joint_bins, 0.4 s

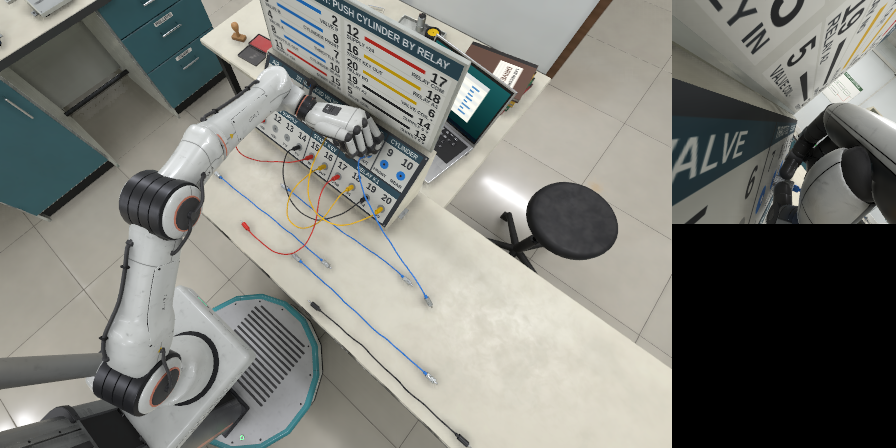R joints -19 50 62 -104 108 65, 775 -14 170, -2 -58 -81, 36 -77 54, 0, tips 25 53 155, 26 79 157, 9 64 89, -14 62 79, -31 59 72. Torso joints 474. Base. Camera 382 -278 892, 24 26 -93, 64 -76 -5

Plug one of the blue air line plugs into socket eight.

128 128 128 128 128 128 1 128 128 128 128 128 128 128 128 128 128 128 128 128 128 128 128 128 128 128
